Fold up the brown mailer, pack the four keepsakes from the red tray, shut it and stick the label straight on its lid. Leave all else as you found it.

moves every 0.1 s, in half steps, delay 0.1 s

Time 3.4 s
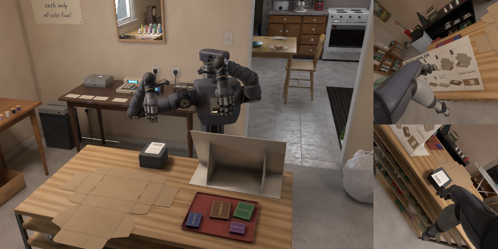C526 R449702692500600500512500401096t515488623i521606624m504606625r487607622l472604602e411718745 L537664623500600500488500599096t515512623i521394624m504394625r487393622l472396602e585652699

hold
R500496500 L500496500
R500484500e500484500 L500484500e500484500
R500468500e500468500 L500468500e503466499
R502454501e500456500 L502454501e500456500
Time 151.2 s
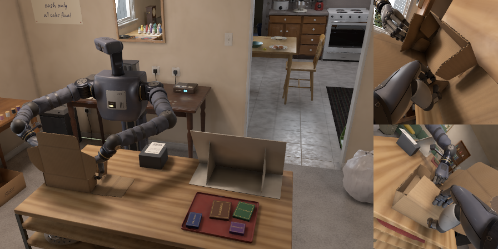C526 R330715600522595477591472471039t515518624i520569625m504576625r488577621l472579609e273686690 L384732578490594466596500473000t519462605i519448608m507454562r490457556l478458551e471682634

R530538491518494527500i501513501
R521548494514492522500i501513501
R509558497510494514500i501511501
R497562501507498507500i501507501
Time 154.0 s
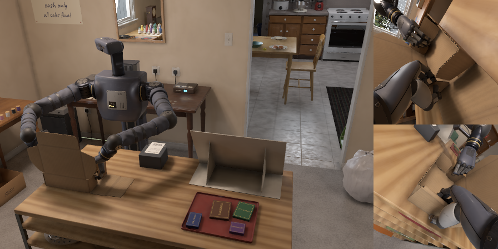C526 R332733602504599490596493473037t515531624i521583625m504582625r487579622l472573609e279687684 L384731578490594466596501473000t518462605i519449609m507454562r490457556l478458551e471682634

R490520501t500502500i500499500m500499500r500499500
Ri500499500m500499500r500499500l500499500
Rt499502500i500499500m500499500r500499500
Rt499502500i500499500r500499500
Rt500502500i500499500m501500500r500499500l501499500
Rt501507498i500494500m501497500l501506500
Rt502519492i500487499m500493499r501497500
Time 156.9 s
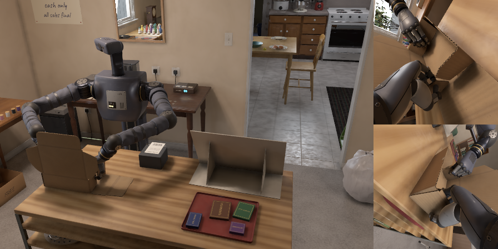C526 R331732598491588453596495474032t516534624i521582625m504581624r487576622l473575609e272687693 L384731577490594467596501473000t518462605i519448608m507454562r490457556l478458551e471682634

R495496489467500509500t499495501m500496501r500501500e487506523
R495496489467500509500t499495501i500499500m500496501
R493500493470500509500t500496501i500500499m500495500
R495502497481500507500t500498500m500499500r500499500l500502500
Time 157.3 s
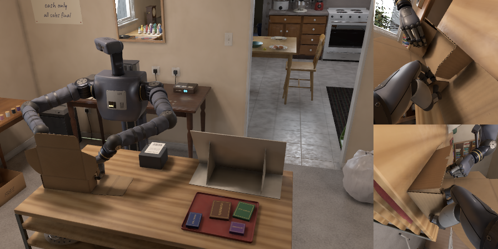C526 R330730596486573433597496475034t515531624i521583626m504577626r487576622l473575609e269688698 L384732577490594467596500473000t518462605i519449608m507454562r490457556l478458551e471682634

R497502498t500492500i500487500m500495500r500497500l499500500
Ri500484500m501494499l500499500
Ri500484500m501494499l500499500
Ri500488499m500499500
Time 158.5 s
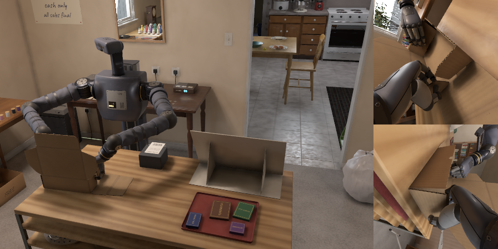C526 R329729595484566427597497476028t515528624i521573626m504569626r487566622l473569609e268690699 L384732577490594466596500473000t518462605i519449608m507454562r490457556l478458551e471682634

R491526499t500504500r500499500l500495500
R489530498t500504500l500495500
R488532499t500504500i500498499m500499499r501499499l500495500
R488530499t500504500l500495500
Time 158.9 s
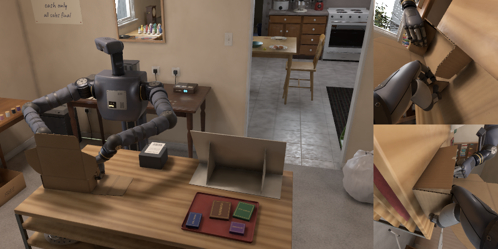C526 R329732595484566426597496476024t515533624i521573626m504570626r487565622l473562609e269691700 L384732577490594466596500473000t518462605i519449609m507454562r490457556l478458551e471682634

R488532499t500504500l500495500
R488532499t500506498i500495499m501497499r501500499l500508500
Rt502519493i500488498m501494499r501499499
Rt504530486i500482496m501490497r501496499
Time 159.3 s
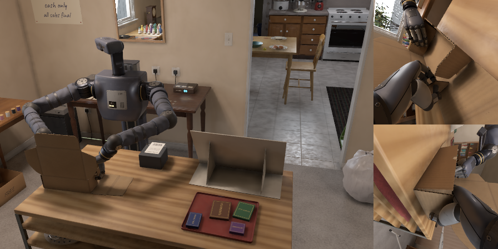C526 R329732595484567427597496475021t515535625i521573625m504570625r487566622l472560610e269691699 L384732577490594466596500473000t518462605i519449609m507454562r490457556l478458551e471682634

Rt505532484i500481495m500490497
Ri500482495m500490497r500496499l500498500
R491530499r500495499
R491528499 Lt502486491i503514490
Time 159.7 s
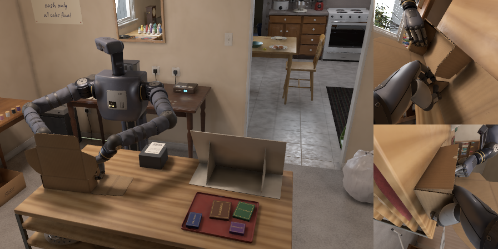C526 R329732595483567428597497474015t514538623i521570625m504568625r488565622l472567609e269691699 L384732577490594466596500473000t518462605i519449609m507454562r490457556l478458551e471682634

R491516499l500501500 Lt501495497i501505497
R491504499 Lt500501500i500499500
R491502499 L499516502t500502500i500498500
L500510500t500503501i499496501m500500501
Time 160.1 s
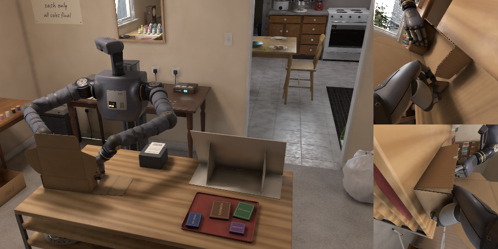C526 R329732595483568428597497475015t515538623i521570625m504568625r487565622l473566609e269691699 L384732578490594467596500473000t518463605i519449608m507454561r490457556l478458551e471682634

Rl500499500 L498506499t500504502i499495501
L499504502t499512501i498486500m500502505r500502504l501502503
L502502518503496499500t498517500i498483499m500502510r500501504l501503504
L507500536500494500500t498512500m499502512r500500505l500501503
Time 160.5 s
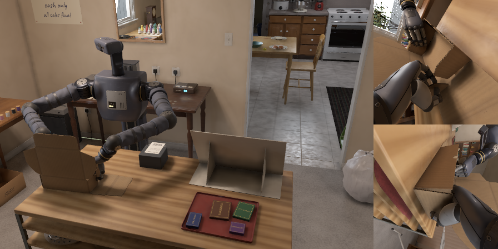C526 R328732595483567428597497475015t515538623i522569625m504567625r488565622l473565609e268690700 L384732578491594467596500473008t517470607i518441609m507455562r490458557l478458552e471682634

L509496547500492500500t499505499r500501505l501502503
L509496547500492500500t501498500m500500503r500501505l501502503
L506498528t501497500r500501503l501501503
R500502500498500499500 L501502510r500500502
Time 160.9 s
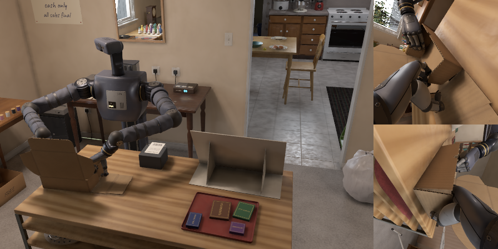C526 R328732595483567428597497475014t515539623i522569625m504567625r488565622l473565609e268690700 L386731586493594467598500478024t516481606i517428608m506457574r490460564l479462557e479681637

R498502499
Lt500499500r500500501l500500501
hold
hold
L499498502l500499501
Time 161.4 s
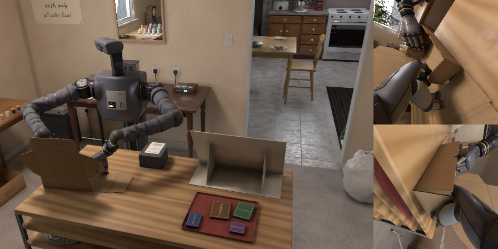C526 R328732595484567428597497476014t514539623i522568625m504567625r488565622l473565609e268690700 L386732588493594467598500479021t517478607i517428608m506456574r490460566l479462559e479681637

L501496503
L501494506e504488501
L502496504
hold
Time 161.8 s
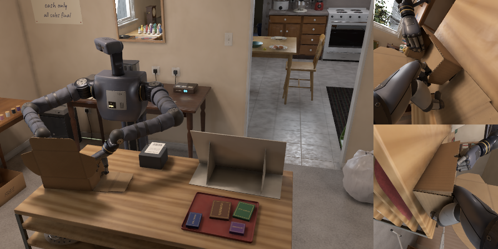C526 R328732595484567428597497476014t514539623i522568625m504567625r488565622l473565609e268690700 L386731588493594467598500479021t517478607i517428608m506456574r490460566l478461560e480680637

hold
Lt500498500i500503500
Lt501495500i501505500
Li501505500
Li501505500
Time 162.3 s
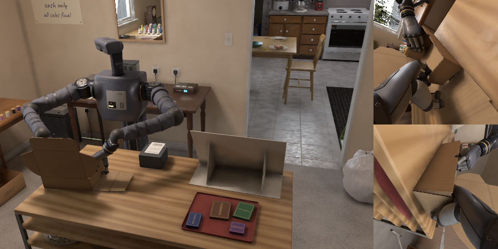C526 R328732595484567428597497476014t514539623i522568625m504567625r488565622l473565609e268690700 L386731588493594467598500479018t517476607i517431608m506456574r490460566l478461560e480679637

Lt500498500i500505500
Li500505500
Lt500498500i500505500
Lt500497500i501505500
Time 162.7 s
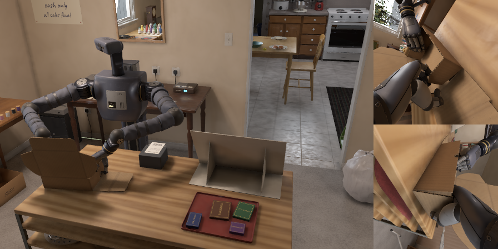C526 R328732595484567428597497476014t514539623i522568625m504567625r488565622l473565609e268690700 L386731588493594467598500479011t517472607i518437608m506456574r490460566l478461560e480679637

Lt500496500i501505500
Lt500496500i501505500
Lt500496500i500506500
Rt504530485r501494498l500501500 Lt500496499i500500499
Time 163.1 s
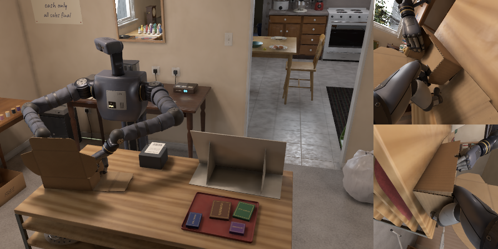C526 R328732595484567428597497476014t514539623i522568625m504567625r488565622l473565609e268690700 L386731588493594467598500479003t517468607i519443609m506457574r490460566l478461560e480679637

Lt500496499
Lt500497500
Lt500497500
Lt500497500
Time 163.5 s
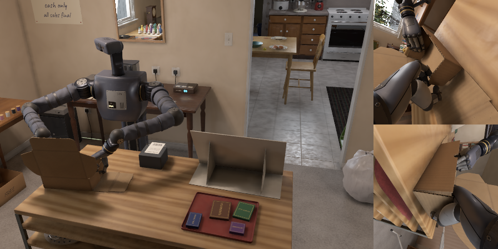C526 R328732595484567428597497476014t514539623i522568625m504567625r488565622l473566609e268690700 L386731588493594467598500479000t517464606i519443608m506456574r490460566l478461560e480679637

Lt500496500
Lt500496500
Lt500499500
Lt500498498i500503499m500500499l501500499
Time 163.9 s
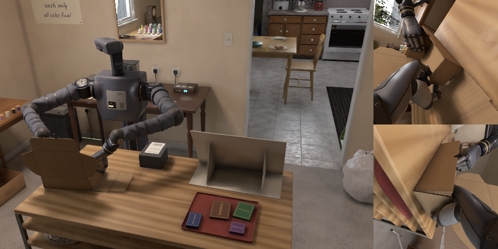C526 R328732595484567428597497476014t514539623i522568625m504567625r488565622l473566609e268690700 L386731588493594467598500479000t517460607i519443608m506456574r490460566l478461560e480679637

Lt501493495i501508496m500500497r500500497l501500497
Lt502490493i502510494
Lt502489493i502510494m500500497r500500497l501500497
Lm500500497r500500497l501500498
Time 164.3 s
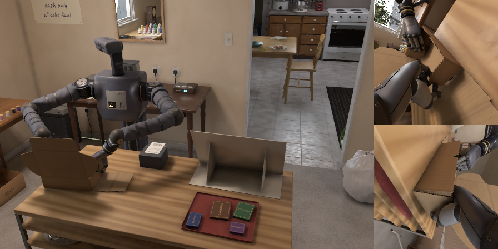C526 R328732595484567428597497476014t514539623i522568625m504567625r488565622l473566609e268690700 L386731588493594467598500479000t518459605i519445607m506456572r490460564l479461557e480679637

Lt502489493i502511494m500500497l500500498
Lm500500497r500500497l500500498
Lm500500497l500500498
Lt502488493m500500497r500499497l500499498
L500504500
L499510497m500500497r500499498l500499498
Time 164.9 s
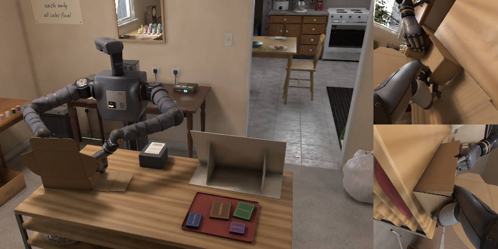C526 R328732595484567428597497476014t514539623i522568625m504567625r488565622l473566609e268690700 L386731588493594467598500479000t518459605i519445607m507456567r490460559l479460553e480679637

L501514496
L499514494i503512493m500500497r500499499l500499499
Lt502486491i503513492m500499498l500499499
L501514496t502484490i503515491r500499499
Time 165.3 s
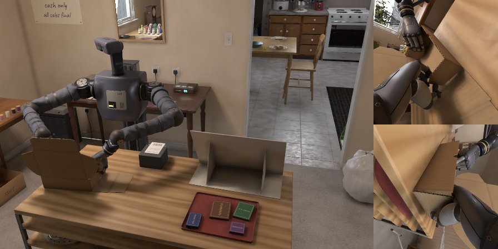C526 R328732596484567428597497476014t514539623i522568625m504567625r488565622l473566609e268690700 L386732588492594467598500479000t518459605i519445607m507456564r490459557l478459551e480680637

Lt503483489i504515490r499499499
hold
Lr500499500
Rt506530485r500495498l500499500
Rt505526487i499487496m500492497r500496499
R499506497t502511496i499495499m500497499r500498500
R499514497t500499500i500501500m500501500r500501500l500501500
R498520496t500499500i500502500m500502500r500502500l500503500
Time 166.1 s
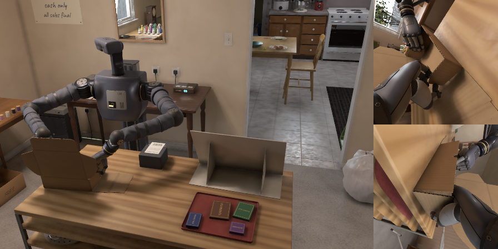C526 R328732596484567428597497475016t514537624i521569625m504567625r488565622l473565609e268690700 L386732588492594467598501478000t518459605i519445607m506455563r490457556l478458551e479680637

R497526498t500498500i500503500m500503500r500503500l500505500
R497530498t500498500i500503500m500504500r500504500l500505500
R494532498t501490500i500505500m500505500r500504500l500505500
Rt502488500i500505500m500503500r500502500l500503500
